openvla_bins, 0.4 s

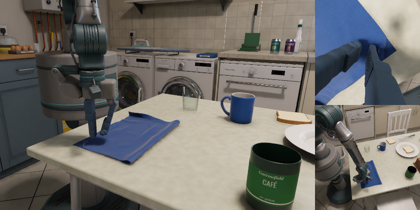R -171 76 663, -2 96 28, -100 -1 -3, 13. Camera 294, 1 -96 -28

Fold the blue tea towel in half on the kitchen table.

131 139 132 128 128 128 36
